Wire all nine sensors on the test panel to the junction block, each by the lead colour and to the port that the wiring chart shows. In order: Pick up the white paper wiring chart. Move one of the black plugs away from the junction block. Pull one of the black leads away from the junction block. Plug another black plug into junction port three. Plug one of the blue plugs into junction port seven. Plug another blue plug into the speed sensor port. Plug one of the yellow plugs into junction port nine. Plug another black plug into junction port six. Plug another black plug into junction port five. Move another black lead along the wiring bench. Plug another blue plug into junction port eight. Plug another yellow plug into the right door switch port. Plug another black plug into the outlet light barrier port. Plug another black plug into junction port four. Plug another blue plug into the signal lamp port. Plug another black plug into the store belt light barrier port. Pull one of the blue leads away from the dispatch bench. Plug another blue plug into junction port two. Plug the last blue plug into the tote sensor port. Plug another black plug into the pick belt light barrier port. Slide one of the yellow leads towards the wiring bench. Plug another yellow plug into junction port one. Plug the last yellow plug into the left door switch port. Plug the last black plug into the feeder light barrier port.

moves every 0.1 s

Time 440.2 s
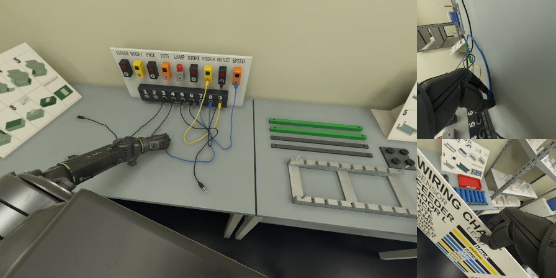C554 R690566214484598490581519556000t512534604i517544605m503543604r489541602l477541591e611529175 L453669370511557581401500513003t513473605i513451606m505463559r492465552l482466547e399599284 E523554

hold
hold
Lt501491497i502509497
Lt501487496i502513495m500500498r500500499l500500499
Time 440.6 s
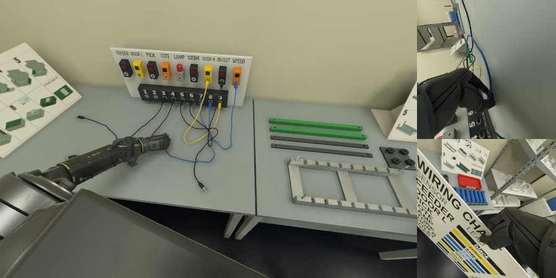C554 R690566214484598490581519556000t512534604i517544605m503543604r489541602l477541591e611529175 L453668370511557581401500513003t513473605i513451606m505463559r492465552l482466547e399599284 E523554

Lt501485495i502515494r500500498l500499498
L499498500i502515494m500500497
L499490500r500500498l501499498
L499480499m500500498r500500498l500499498
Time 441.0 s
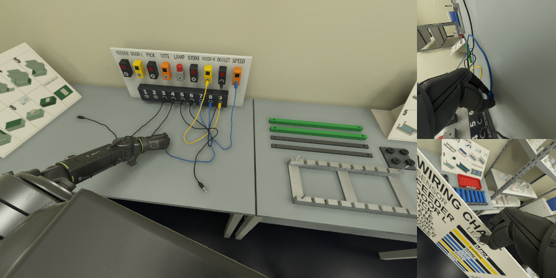C554 R690566214484598490581519556000t512534604i517544605m503543604r489541602l477541591e611529175 L453667370511557581401500513002t513472604i513452606m506463556r492465549l482465544e399599284 E523554

L499474499
L499473499m500500498r500499498l500500499
L499481500
L499490499
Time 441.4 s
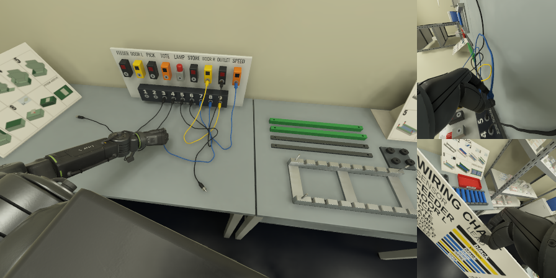C554 R690566214484598490581519556000t512534604i517544605m503543604r489541602l477541591e612529175 L453659369511558581401500513002t513472604i513452606m506463554r492464547l482465543e394592285 E523554

Lm500499499
hold
hold
L500487504
L502474508499500500500
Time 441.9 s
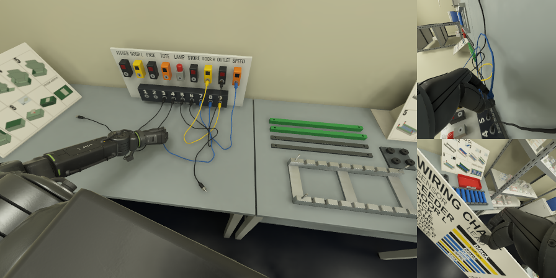C554 R690566214484598490581519556000t512534604i517544605m503543604r489541602l477541591e612529175 L453657370511557581401500513003t513472604i513452606m506462553r492464547l482465543e394591285 E523554

L506456514498500500500
L509445519497500500500
L511439523496501500500
Rt501529484m501494497 L510439525496500500500
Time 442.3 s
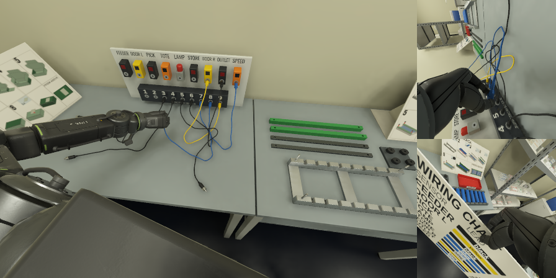C554 R690566214484598490581519556000t512534604i517544605m503543604r489541602l477541591e612529175 L458639377511560579401500514003t513472604i513452606m506462553r492464547l482465543e391576295 E523554

L510443528496500500500e503457526
L511446531495500500500e507473521
L514457537494500500500
L518471546492499501500
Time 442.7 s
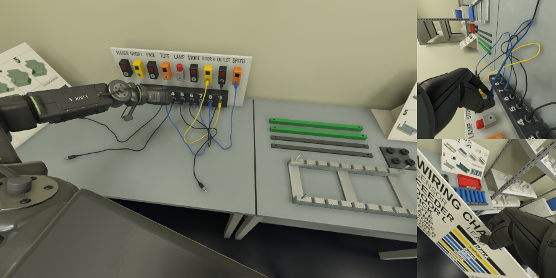C554 R690565214484598490581519556000t512533604i517543605m504543604r489541602l477541591e611529175 L462622388511565575401500514003t512472604i513452606m506462553r492464547l482465543e393564303 E523554

L518486550493499501500
L514497549
L509504543
L505506536
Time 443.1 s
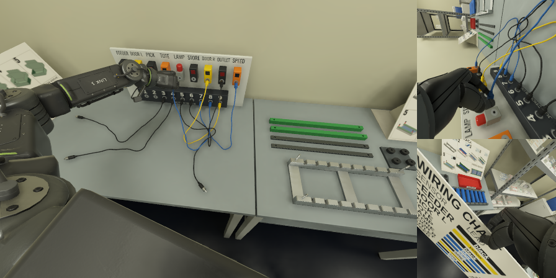C554 R689566214484598490581519556000t512533604i517543605m504543604r489541602l477541591e611529174 L467621404510569572401500514003t512472604i513452606m506462553r492464547l482465543e404569313 E523554

L503505526
L501502514
hold
L499500501
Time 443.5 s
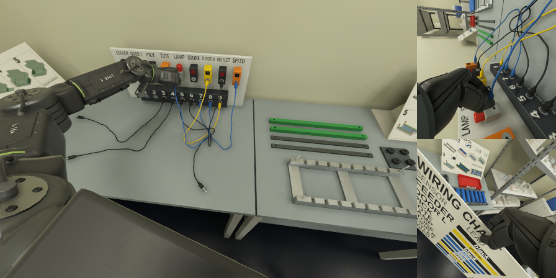C554 R689565214484598490581519556000t512533604i517543605m504543604r489541602l477541591e611529174 L468622409510569572401500513003t512472604i513452606m506462553r492464547l482465543e410572317 E523554

hold
hold
hold
L499503502499501500500
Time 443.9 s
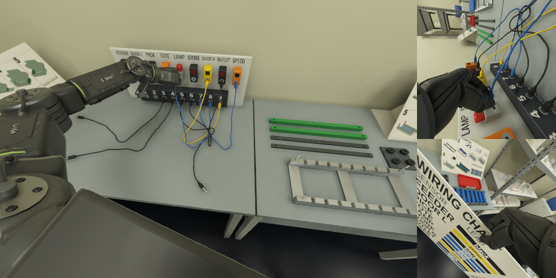C554 R689565214484598490581519556000t512533604i517543605m504543604r489541602l477541591e611529175 L468622409510569572401500513003t512472604i513452606m506462553r492464547l482465543e410572318 E523554

L500507505499502500500
L500509507499503500500
L501510508499504500500
L501508507
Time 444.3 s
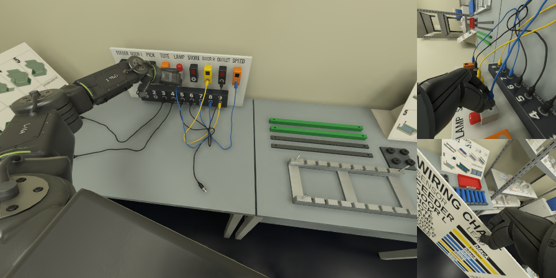C554 R689565214484598490581519556000t512533604i517543605m504543604r489541602l477541591e611529175 L469625412512570570401500517003t512472604i513452606m506462553r492464547l482465543e414575319 E523554

L500505506
L500502505500501500500
L499500505
L500500505
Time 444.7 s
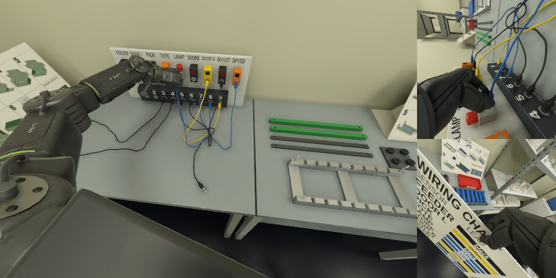C554 R689565214484598490581519556000t512533604i517543605m504543604r489541602l477541591e611529175 L469626414513570570402500519003t512472604i513452606m506462553r492464547l482465543e418576321 E523554

L499500505
L499500506
L499499505
L499499504
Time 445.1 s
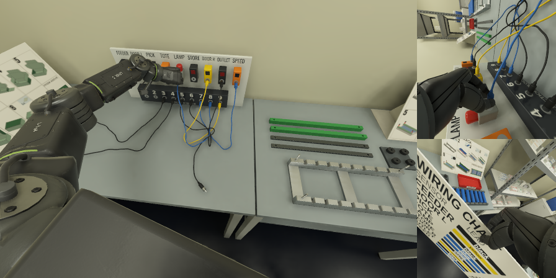C554 R689566214484598490581519556000t512533604i517543605m504543604r489541602l477541591e611529175 L469626416513570570402500519003t513472604i513452606m506462553r492464547l482465543e421576323 E523554

hold
hold
hold
Lt502482493i503517493
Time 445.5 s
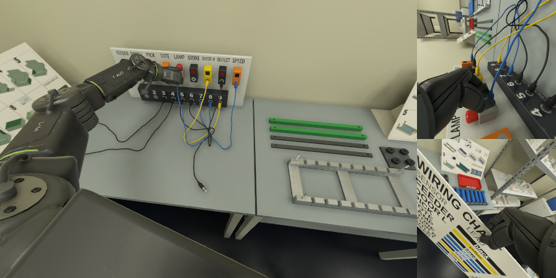C554 R689566214484598490581519556000t512533604i517543605m504543604r489541602l477541591e611529175 L469626416513570570402500519003t513472604i513452606m506462553r492464547l482465543e421576323 E523554

Lt503472487i505526486r499500500
L498500504t504467483i507531482
L498501506i507532481
L497501509r500499500
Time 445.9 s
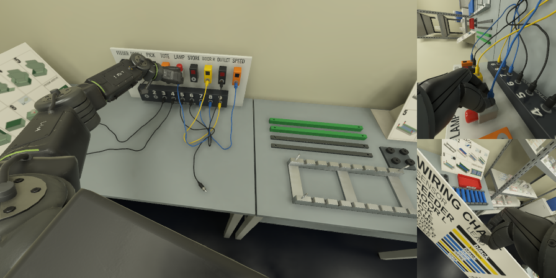C554 R690566214484598490581519556000t512533604i517543605m504543604r489541602l477541591e611529175 L469627417513570570402500519001t514471604i514452606m506462553r491465547l482465543e422577324 E523554

L497501511
hold
hold
hold
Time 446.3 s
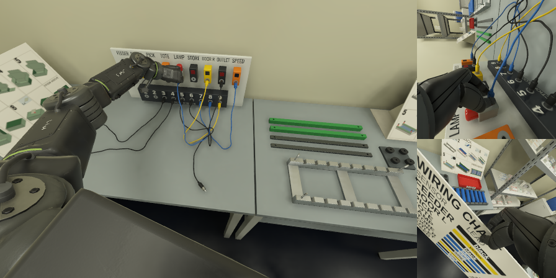C554 R689566214484598490581519556000t512533604i517543605m504543604r489541602l477541591e611529176 L469627419513570570402500519001t515471604i514452606m506462553r491464547l482465543e426577326 E523554

Lt501469484
hold
hold
L498501502
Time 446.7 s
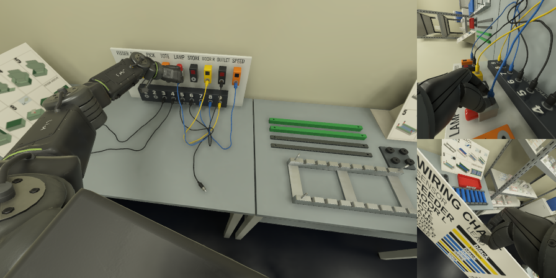C554 R689566214484598490581519556000t512533604i517543605m504543604r489541602l477541591e611529176 L469626419513570570402500519001t515471604i514452606m506462553r491464547l482465543e426577326 E523554

L498501499
L499501496
L499500494
hold
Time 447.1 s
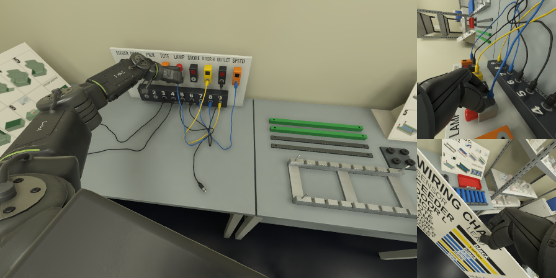C554 R689565214484598490581519556000t512533604i517543605m504543604r489541602l477541591e611529174 L469627417513570570402500518001t513471604i513452606m506462553r491464547l482465543e423576323 E523554

L499499495
hold
hold
hold
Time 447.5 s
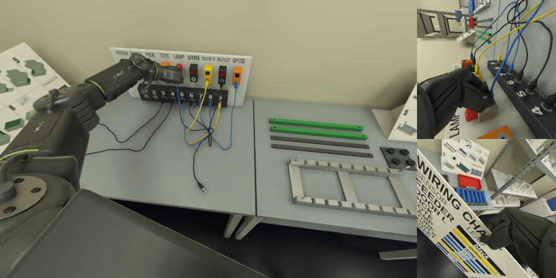C555 R689565213484598490581519556000t512533604i517543605m504543604r489541602l477541591e611529174 L469627416513570570402500518001t513471604i513452606m506462553r491464547l482465543e422576322 E523554

hold
hold
Le503509498
Le506516496
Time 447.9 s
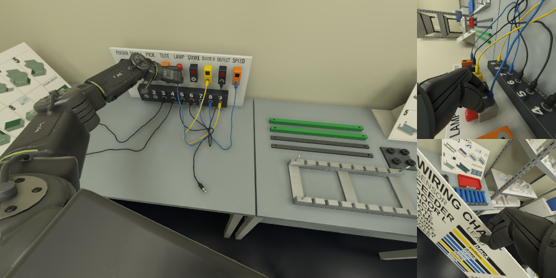C555 R689565213484598490581519556000t512533604i517543605m504543604r489541602l477541591e611529174 L469626416513570570402500518001t512471604i513452606m506462553r491464547l482465543e422577322 E523554

Le508520495
Le510521495
Le511521495
Le513521495
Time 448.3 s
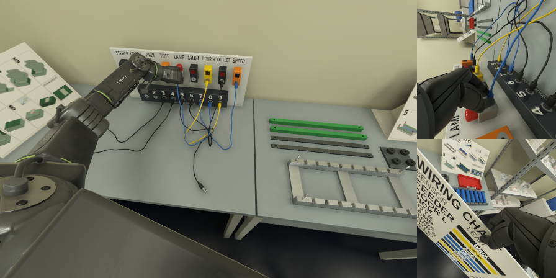C555 R689565213484598490581519556000t512533604i517543605m504543604r489541602l477541591e611529174 L469626416513570570402500518001t512471604i513452606m506462553r491464547l482465543e425584320 E523554

Le515520496
L499499498t501483494i503518493
L499500501t500499500i500501500e515506502
L500500502t500501500i499499500
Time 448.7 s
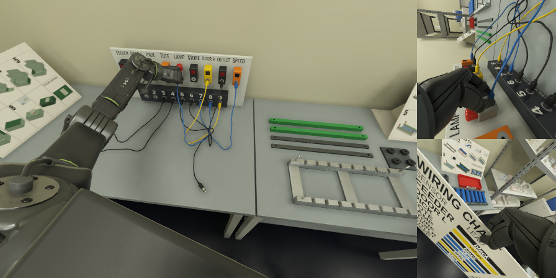C554 R689565213484598490581519556000t512533604i517543605m504543604r489541602l477541591e611529174 L469626417513570570402500518003t512472604i516450607m506462553r491464547l482465543e429588320 E523554

L500500502t500501499i497499499
Lt500502499i499499499
Lt500502500i499498500
Lt500507500i499491499m500501503r500502502l500501502
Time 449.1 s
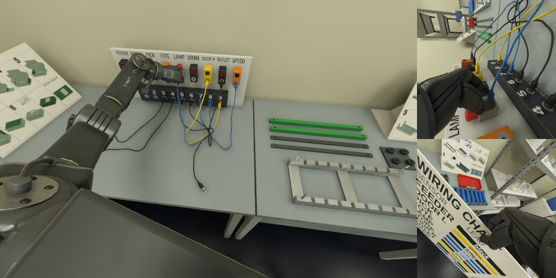C554 R689566214484598490581519556000t512533604i517543605m504543604r489541602l477541591e611529174 L470627418513570570402500518007t512475604i513448606m506462553r491464547l482465543e431588321 E523554

Lt500507501i499493500r500501503l501502503
Rt502529484i498479488r501495498 L498494496t500504500m500501506r500502506l500502504
L497486492t500500501m500500505
L492481487500498499500t500499500r500500503
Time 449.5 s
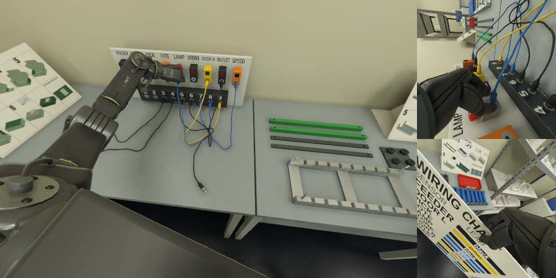C554 R689566213484598490581519556000t512533604i518543605m504543604r489541602l477541591e611529174 L469624417513570570402500518015t512480605i513442606m506463559r492466553l481467547e429589320 E523554

L483481483501496499500t500499500r500500502l501500501
L469486479501492499500m499500502r500500502l501500501
L454494477502488500500l501500501
L443500475502484500500m500500502l500500501
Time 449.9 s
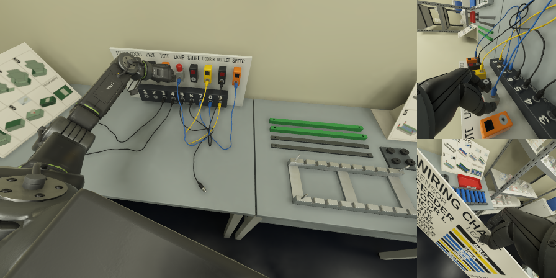C554 R689566214484598490581519556000t513533604i518543605m504543604r489541602l477541591e611529174 L458620410505569572400500507014t512479604i513442606m505463561r492466555l482467548e416590312 E523554

L436503474502482500500l500500502
L435504474502482499500m500500501
L435505475502481500500e457486460
L435505475502481500500e461482462
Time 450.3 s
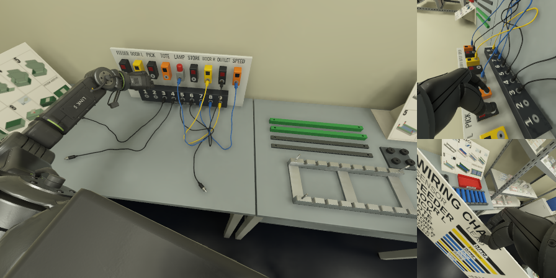C554 R690565214484598490581519556000t513533604i518543605m504543604r489541602l477541591e612529175 L436621402489567573401500485014t512479604i513442606m505463562r492466555l482467550e399587299 E523554

L435505475502481501500e465478463
L435504475502481501500e469476465
L435504475502481501500
L434504476502481501500
